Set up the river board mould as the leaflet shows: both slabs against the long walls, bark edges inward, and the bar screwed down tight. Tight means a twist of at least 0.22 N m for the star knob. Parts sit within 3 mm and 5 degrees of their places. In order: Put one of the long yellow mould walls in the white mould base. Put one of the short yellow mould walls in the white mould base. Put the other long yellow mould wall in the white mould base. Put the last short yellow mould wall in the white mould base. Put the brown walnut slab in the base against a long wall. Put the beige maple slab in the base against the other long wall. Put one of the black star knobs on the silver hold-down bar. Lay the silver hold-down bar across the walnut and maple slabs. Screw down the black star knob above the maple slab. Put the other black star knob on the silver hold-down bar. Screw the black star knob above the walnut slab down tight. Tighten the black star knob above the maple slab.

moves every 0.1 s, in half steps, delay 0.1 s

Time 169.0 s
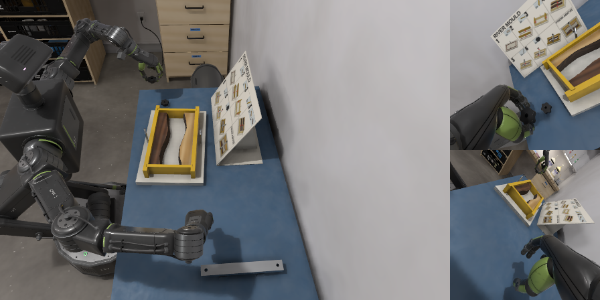C551 R487714338517599501493500600049t515515625i524579626m507579625r490540566l479540559e412675325 L427702516500600500400500496030t515475624i524431626m506430625r490458556l478458551e350676567

L536482462499532498500e539482489
L538488463499530498500
L536492467500526500500
L527496473500520500500
L518496480499514498500
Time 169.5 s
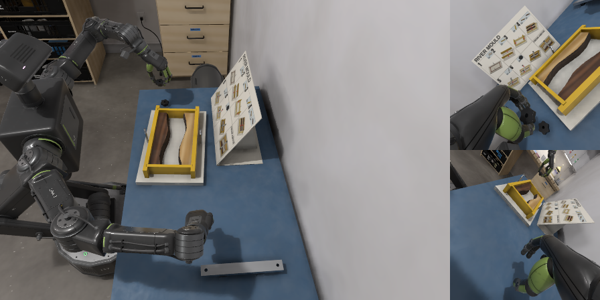C551 R487714338517599501493500600049t515515625i524579626m507579625r490540566l479540559e412674325 L437700507499600501402499521030t515475624i524431626m506430625r490458556l478458551e360672564

L507498490499508498500
hold
hold
hold
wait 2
B506494500
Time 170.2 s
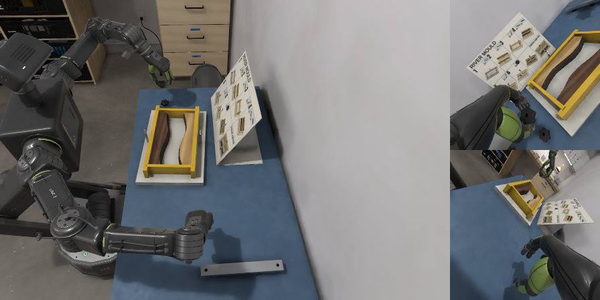C551 R487714338517599501493500600049t515515625i524579626m507579625r490540566l479540559e412674324 L439700505500600500403500526030t515475624i524431626m506430625r490458556l478458551e363672563

B517485500
B527475500
B535467500
R508506494 B540462500
B541462500
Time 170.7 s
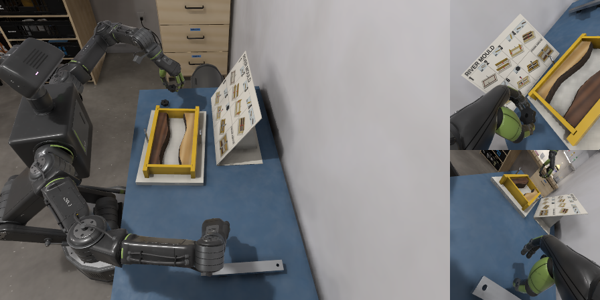C551 R502713329517598501494500600049t515515625i524579626m507579625r490540566l479540559e424674317 L454700496500600500403500526030t515475624i524431626m506430625r490458556l478458551e375672556

B537466499
B529472499
B519481500
B509492501
hold
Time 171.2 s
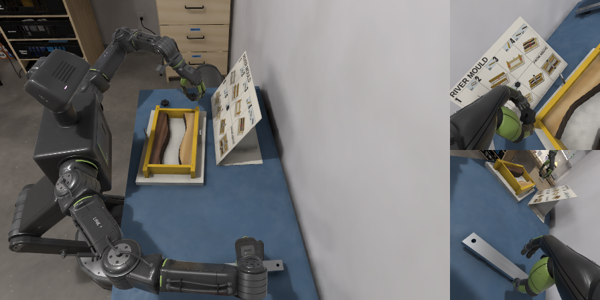C551 R522714317517599501494500600049t515515625i524579626m507579625r490540566l479540559e445674304 L474700484500600500403500526030t515475624i524431626m506430625r490458556l478458551e396672543

hold
hold
hold
hold
L500498500
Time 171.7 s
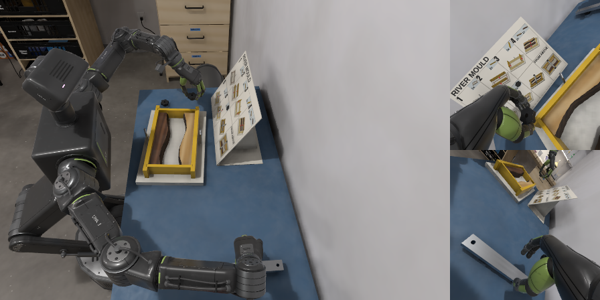C551 R521714318517599501494500600049t515515625i524579626m507579625r490540566l479540559e446674305 L474700485500600500403500526030t515475624i524431626m506430625r490458556l478458551e397672543

hold
hold
hold
R497512502t500499500i500502500m500501501
R497528502
